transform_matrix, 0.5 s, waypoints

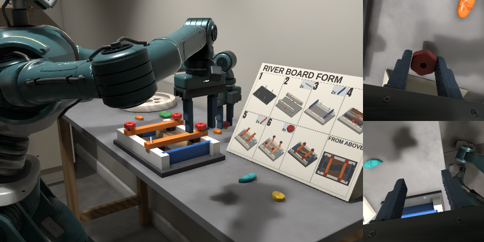R 430 -220 183, 0 0 -100, -93 -36 0, 51. L 602 136 64, 0 0 -100, 87 49 0, 34. Base. Camera 224 -1055 456, 18 94 -29, 98 -20 -2
right matrix: 0.361 -0.933 0.001 0.430 -0.933 -0.361 -0.001 -0.220 0.001 -0.001 -1.000 0.183; gripper: 0.051
left matrix: -0.492 0.871 0.001 0.602 0.871 0.492 -0.003 0.136 -0.003 -0.001 -1.000 0.064; gripper: 0.034
base: 0.000 0.000 0.000

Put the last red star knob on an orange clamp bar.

right matrix: 0.361 -0.932 0.001 0.431 -0.932 -0.361 -0.001 -0.220 0.001 -0.001 -1.000 0.183
left matrix: -0.647 0.763 -0.004 0.596 0.763 0.647 0.000 0.134 0.003 -0.003 -1.000 0.123; gripper: 0.000
